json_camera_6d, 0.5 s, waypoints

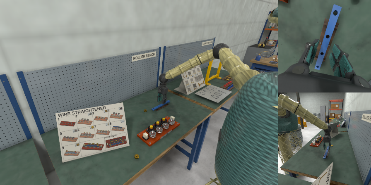R 218 77 1445, -1 89 46, -67 -35 66, 44. Base. Camera 808, 2 -89 -46
{"arm": {"position": [0.218, 0.077, 1.445], "rotation": [-0.746, 0.301, -0.594, -0.666, -0.348, 0.660], "gripper": 0.044}, "base": [0.000, 0.000, 0.000]}

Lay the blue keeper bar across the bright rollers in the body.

{"arm": {"position": [0.216, 0.112, 1.462], "rotation": [-0.746, 0.301, -0.594, -0.666, -0.348, 0.660], "gripper": 0.044}, "base": [0.000, 0.000, 0.000]}
